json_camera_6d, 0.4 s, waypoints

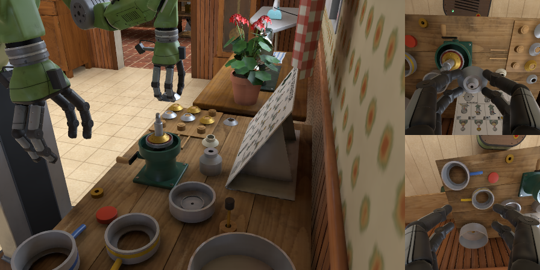R -256 14 595, 16 89 42, 37 -45 81, 72, tips 18 -44 147, 18 44 147, -18 44 147, -18 -44 147. L -92 -117 922, 0 87 49, 29 -47 83, 34, tips 19 25 146, 18 -25 146, -18 -25 146, -18 25 146. Base. Camera 574, 1 -88 -48
{"right": {"position": [-0.256, 0.014, 0.595], "rotation": [-0.916, -0.027, 0.401, 0.370, -0.448, 0.814], "gripper": 0.072, "thumb": [0.018, -0.044, 0.147], "index": [0.018, 0.044, 0.147], "middle": [-0.018, 0.044, 0.147], "ring": [-0.018, -0.044, 0.147]}, "left": {"position": [-0.092, -0.117, 0.922], "rotation": [-0.958, -0.140, 0.251, 0.287, -0.472, 0.834], "gripper": 0.034, "thumb": [0.019, 0.025, 0.146], "index": [0.018, -0.025, 0.146], "middle": [-0.018, -0.025, 0.146], "ring": [-0.018, 0.025, 0.146]}, "base": [0.000, 0.000, 0.000]}

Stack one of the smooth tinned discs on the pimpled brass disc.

{"right": {"position": [-0.255, 0.015, 0.595], "rotation": [-0.916, -0.027, 0.401, 0.370, -0.448, 0.814], "gripper": 0.072, "thumb": [0.018, -0.044, 0.147], "index": [0.018, 0.044, 0.147], "middle": [-0.018, 0.044, 0.147], "ring": [-0.018, -0.044, 0.147]}, "left": {"position": [-0.119, -0.081, 0.874], "rotation": [-0.960, -0.145, 0.241, 0.281, -0.469, 0.838], "gripper": 0.019, "thumb": [0.018, 0.022, 0.145], "index": [0.018, -0.021, 0.145], "middle": [-0.018, -0.020, 0.144], "ring": [-0.018, 0.020, 0.145]}, "base": [0.000, 0.000, 0.000]}
